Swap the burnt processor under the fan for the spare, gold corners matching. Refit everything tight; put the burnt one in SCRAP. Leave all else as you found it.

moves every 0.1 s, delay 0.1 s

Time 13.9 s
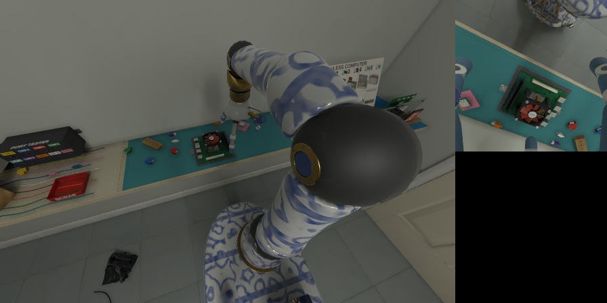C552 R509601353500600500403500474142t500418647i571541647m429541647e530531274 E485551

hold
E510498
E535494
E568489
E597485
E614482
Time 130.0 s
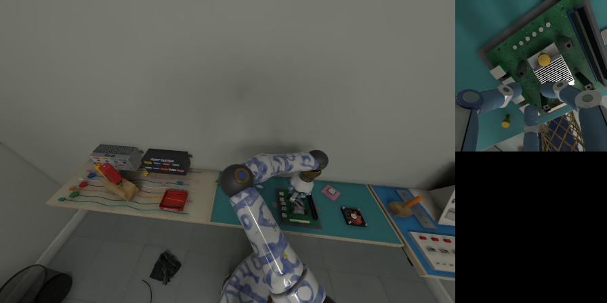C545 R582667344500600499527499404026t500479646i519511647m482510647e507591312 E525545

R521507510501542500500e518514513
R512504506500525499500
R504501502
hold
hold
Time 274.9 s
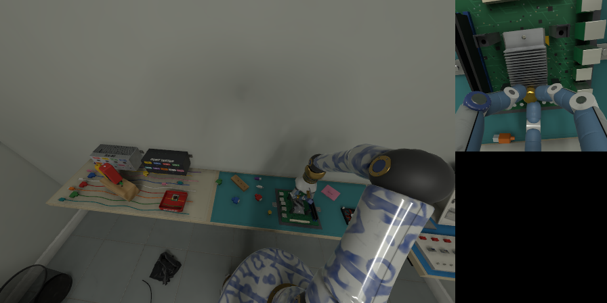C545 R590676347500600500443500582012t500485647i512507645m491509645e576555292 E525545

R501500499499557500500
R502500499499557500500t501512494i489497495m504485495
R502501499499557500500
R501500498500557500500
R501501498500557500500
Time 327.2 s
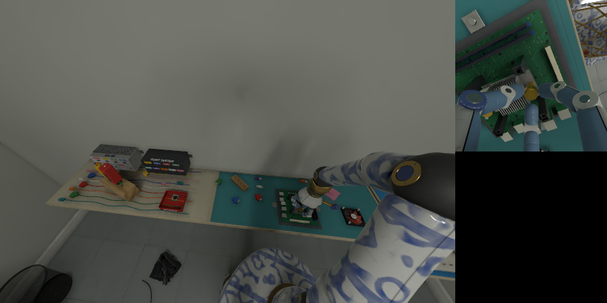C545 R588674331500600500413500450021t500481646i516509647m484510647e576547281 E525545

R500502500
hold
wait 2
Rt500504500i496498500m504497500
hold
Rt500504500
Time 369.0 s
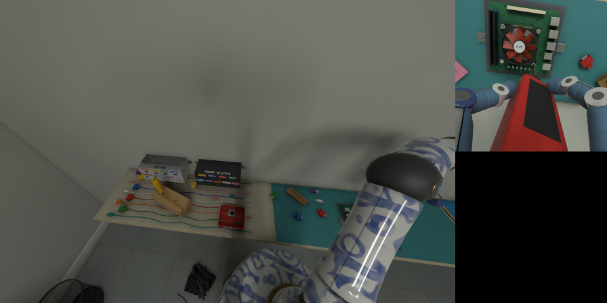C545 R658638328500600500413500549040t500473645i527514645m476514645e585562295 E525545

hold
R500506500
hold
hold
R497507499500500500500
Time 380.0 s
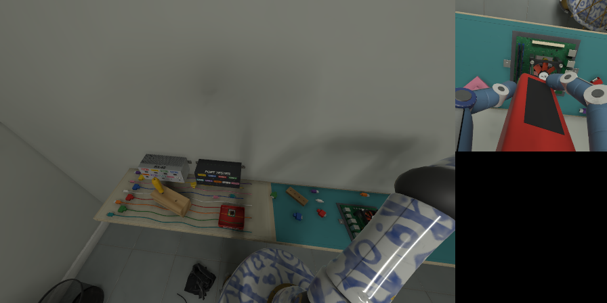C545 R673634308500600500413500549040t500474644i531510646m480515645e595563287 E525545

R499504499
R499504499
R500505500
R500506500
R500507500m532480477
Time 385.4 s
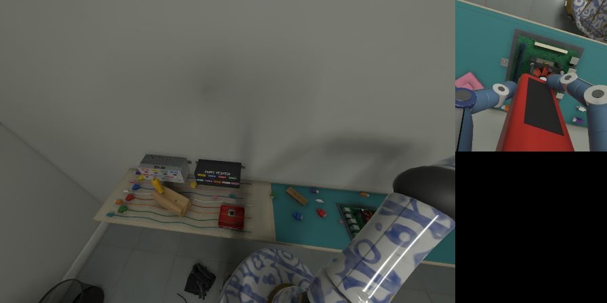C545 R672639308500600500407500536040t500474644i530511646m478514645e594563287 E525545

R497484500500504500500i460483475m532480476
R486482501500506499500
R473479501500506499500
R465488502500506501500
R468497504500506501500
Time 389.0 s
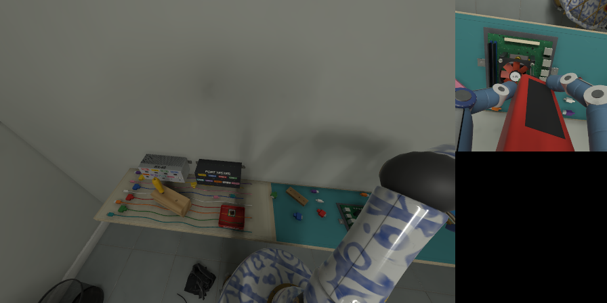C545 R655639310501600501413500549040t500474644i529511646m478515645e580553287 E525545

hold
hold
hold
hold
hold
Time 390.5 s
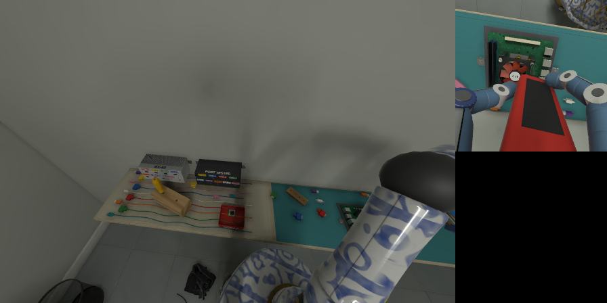C545 R655639310501600501412501547040t500474644i532509645m481517644e580553287 E525545

hold
hold
R500502500
R500498500i456489475m527474478
R500497500499500501500
R500496500499497501500
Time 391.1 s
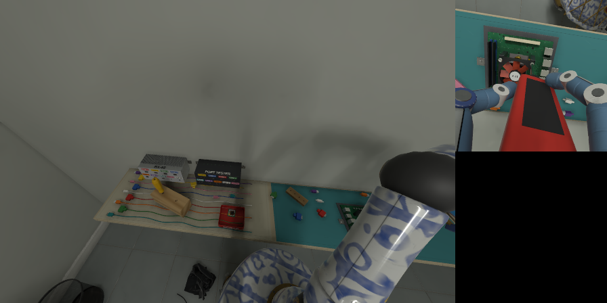C545 R655639310500600501412500547040t500474644i531509646m481516644e580553286 E525545

R500495500499494500500
R500494500500493500500
R500492500500495500500
R500490500500498500500
R500487500500501500500i461483476m533480477
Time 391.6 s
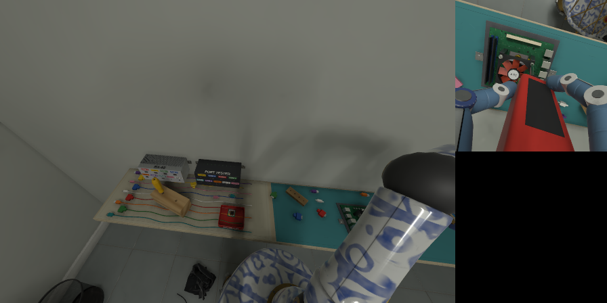C545 R654639310500600500407500536040t500474644i529512646m478514645e580552285 E525545

R497485500500504500500
R482484502500507500500e483491499
R464496505500510500500
R453500508499511500500
R448499507499512501500
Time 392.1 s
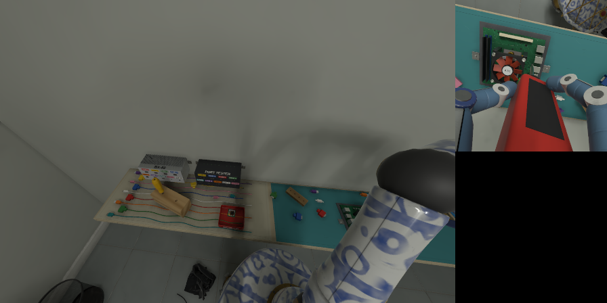C545 R647635311501600501411500545040t500474644i529512646m477514645e573549284 E525545

R446499507500513501500
R446499508500513501500
R445499508499512501500e471487480
R446499508499512501500
R446499508499513501500
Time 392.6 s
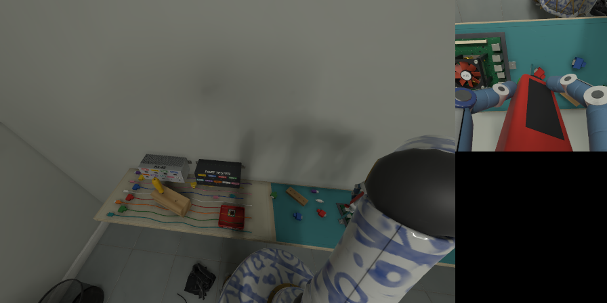C545 R618635316501600500424500564040t500474644i529512646m477514645e556539274 E525545

R446498508499513501500
R446498508500512501500
R446499508500512501500
R447499508499513501500
R447498508499513501500
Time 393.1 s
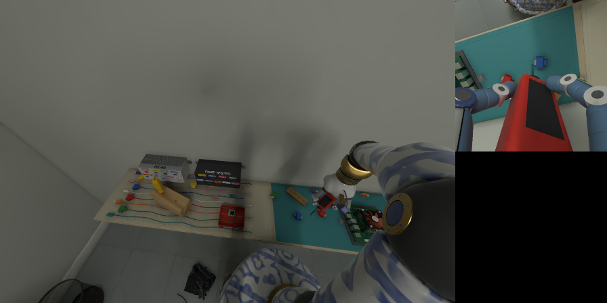C545 R586635321500600500443500582040t500474644i529512646m477514645e549534257 E525545

R447498508500512501500
R447498508500512501500
R446499509500513501500
R446499509500513501500
R446498508500513501500
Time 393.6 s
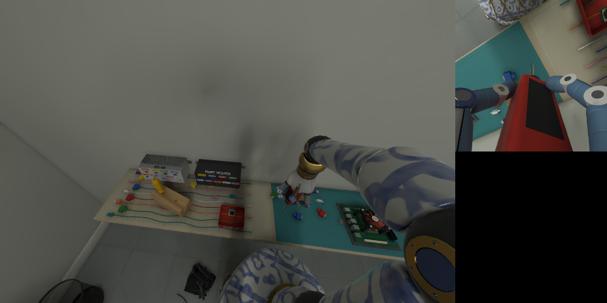C545 R556634325500600500465500594040t500474644i529512646m477514645e547534254 E525545

R447498508500513501500
R447499509500513501500
R446499509500512501500e479503510
R446499509500512500500e476504511
R446498509500513500500
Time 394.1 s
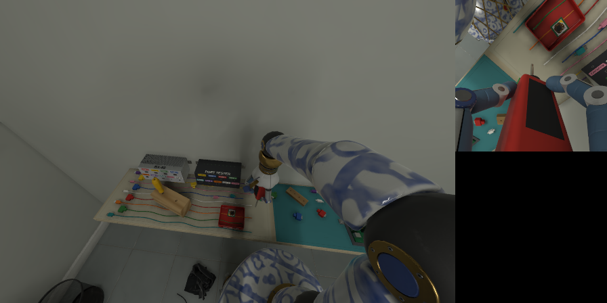C545 R527634330500600499488501599040t500474644i529512646m477514645e537535258 E525545

R447499509500513501500
R446499509500512501500
R446499509500513501500
R447499509500513501500
R447499509501512501500e468514510
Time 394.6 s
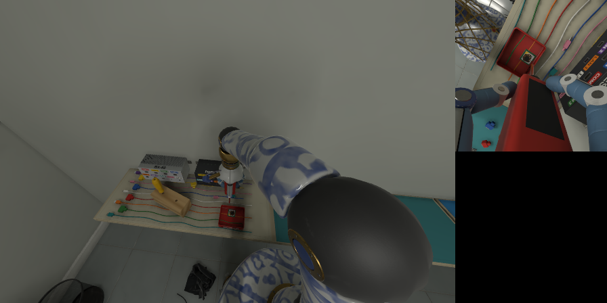C545 R500634334500600499510501599040t500474644i529512646m477514645e526538264 E525545

R446499509501512501500
R446499509500513501500
R447500510500513501500
R447500510500513501500
R447500509500513501500
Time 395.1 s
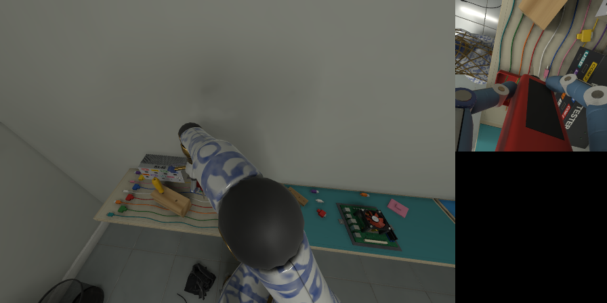C545 R471634338500600499533501594040t500474644i529512646m477514645e509548270 E525545

R448501509501512501500
R450502509501511501500i462482476m534481476
R458503508500510501500
R470503506500508501500
R485501504
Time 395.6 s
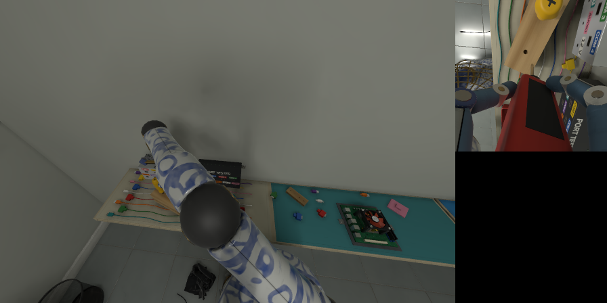C545 R442635342499600499555501584040t500474644i529512646m478514645e492566279 E525545

R496499502
R500499501
hold
R501498499
R501495496500499500500
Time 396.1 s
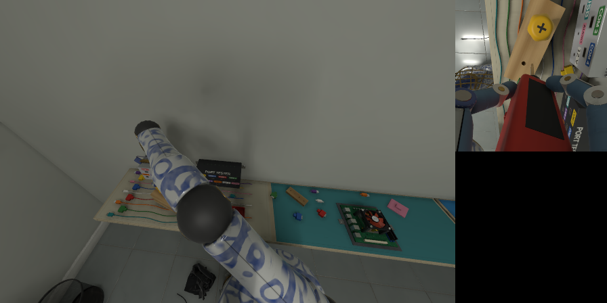C545 R439636343499600499556501583040t500474644i529512646m478514645e491567280 E525545

R500494493500499499500
R499498490500498499500
R499502488
R500502492500499500500
hold
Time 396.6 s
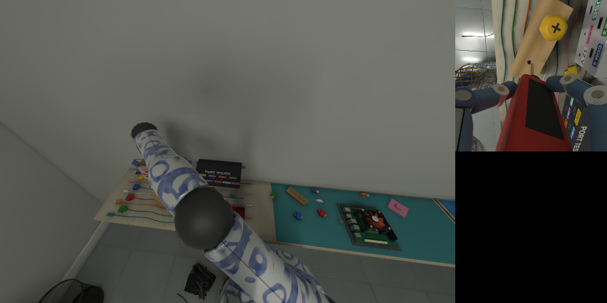C545 R439635339500600499554501584040t500474644i529512646m478514645e491565277 E525545

R500499500
hold
R500499499
R500501499
R500503499499499500500
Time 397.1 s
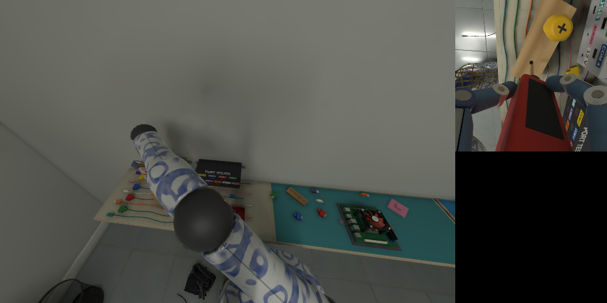C545 R439636338500600499554501584040t500474644i529512646m478514645e491564276 E525545

R500504499
R501505500500500500500
R501506500
R500506500
R500509499e496503498
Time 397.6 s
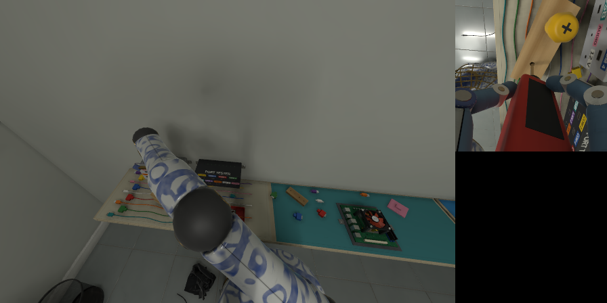C545 R439639338500600499553501585040t500474644i529512646m478514645e491565277 E525545

R500511499e495504497
R500512500e497503499
R501513500
R501514500
R500513500
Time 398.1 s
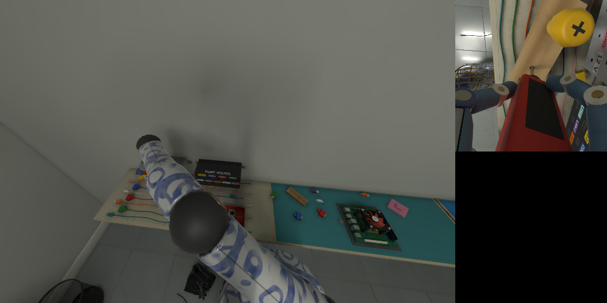C545 R439648338500600499553501585040t500474644i529512646m478514645e489567276 E525545

R500512500
R500512500
R500510499
R500508500
R500505500
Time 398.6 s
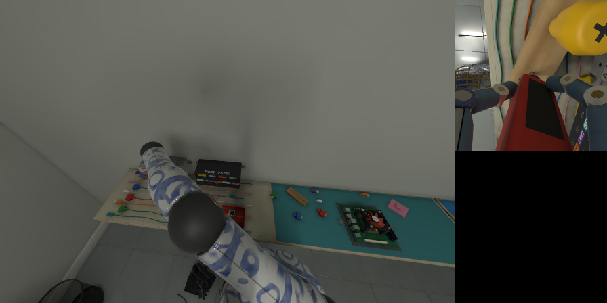C545 R439654338500600499553501585040t500474644i529512646m478514645e488569277 E525545

R500502500
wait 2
R500499500t500514495i478490491m519489491
Rt500499500i499500500m501500500
Ri501500500m499500500
Rt500499500i501501500m499501500
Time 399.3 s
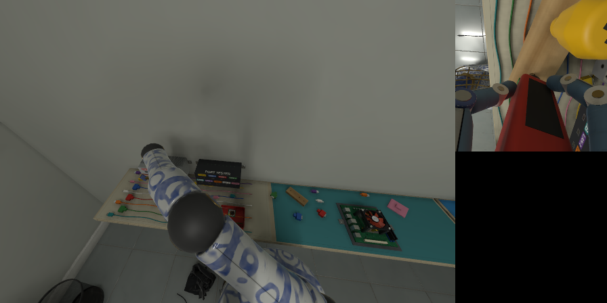C545 R439655338500600499553501585044t500472645i531513646m475515646e487570277 E525545

Rt500499500i501501500m499501500
Rt500498500i501501500m499501500
Rt500490501i506506500m490505500
Rt500489501i506507500m489505500
Rt500490501i504506500
hold
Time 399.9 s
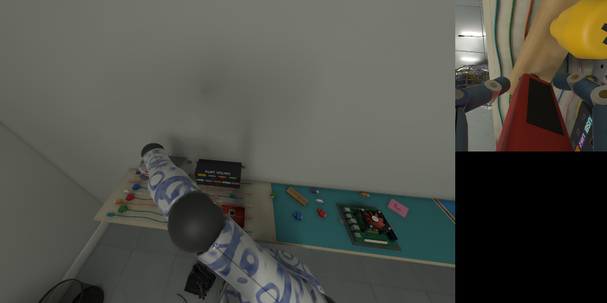C545 R439655338500600499553501585062t500462646i536518647m467520646e488569277 E525545

Ri500502500
Rt500499500
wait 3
R500499500
R501495500
R501490500
R500483499
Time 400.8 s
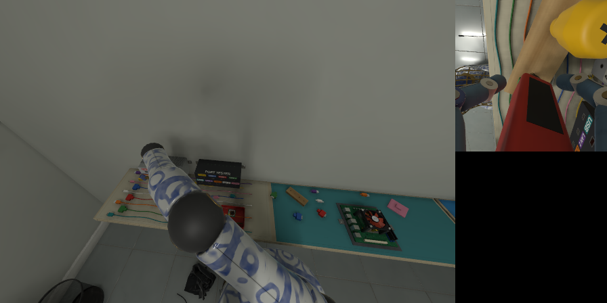C545 R439654338500600499553501585067t500459646i536521647m464521646e488569277 E525545

R500474499
R500464500
R501456500
R501455500
R500460498
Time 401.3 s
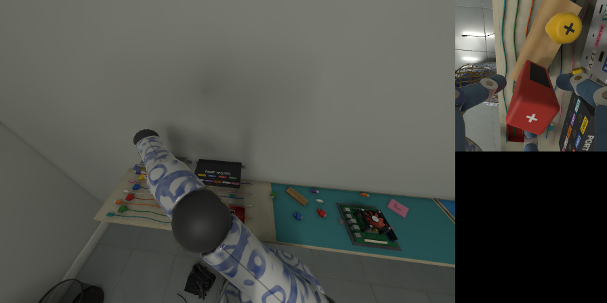C545 R439638338500600499553501585067t500459646i537521647m464521646e491565276 E525545

R498469491
R497477481
R496483468
R494487456e505480467
R493492451501500500500
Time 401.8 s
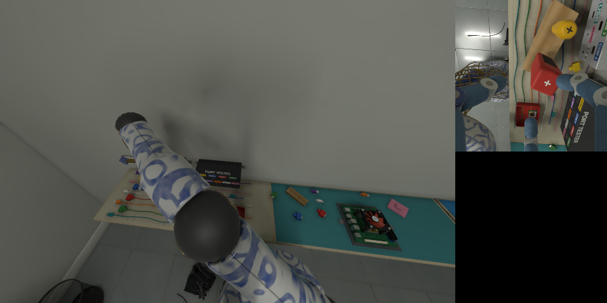C545 R438622330500600499553501585067t500459646i537521647m464521646e494559271 E525545

R493497453
R495501461500500499500
R496505472
R497505484
R499502494
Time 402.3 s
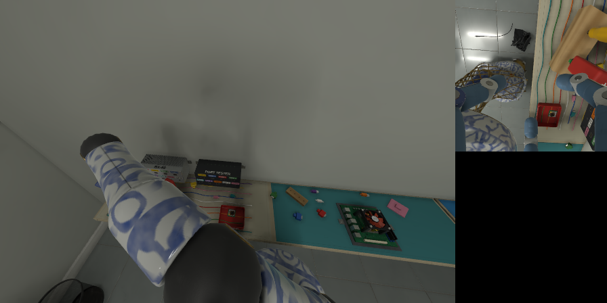C545 R435621308500600500553500585067t500459646i537521647m464521646e498551256 E525545

hold
R500500500
hold
hold
hold
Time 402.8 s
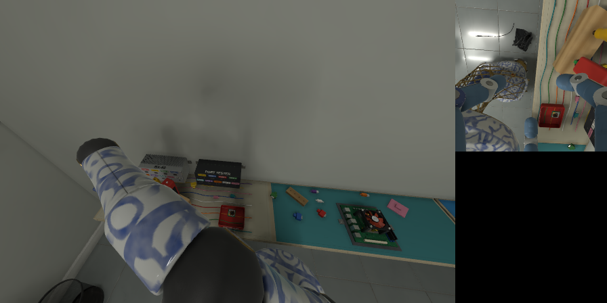C545 R434622306500600500553500585067t500459646i537521647m464521646e498550255 E525545

hold
hold
hold
hold
hold
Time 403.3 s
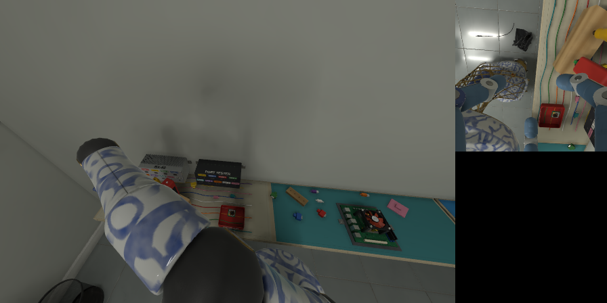C545 R434622306500600500553500585067t500459646i537521647m464521646e498551255 E525545

done
